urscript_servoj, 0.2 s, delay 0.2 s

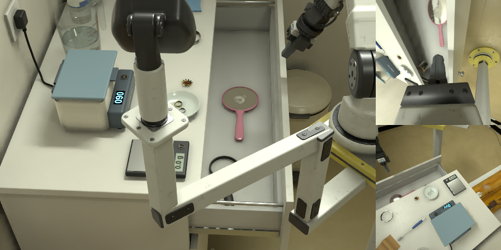R joints 41 54 102 61 31 -50, 512 -236 251, 38 27 -88, -63 -63 -47, 0. Camera -299 753 1239, 56 -44 -71, -65 -76 -4
servoj([0.7160, 0.9511, 1.7802, 1.0659, 0.5498, -0.8766])
rq_move(255)

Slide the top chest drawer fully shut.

servoj([0.9162, 1.1913, 1.5896, 1.1366, 0.8430, -1.1178])
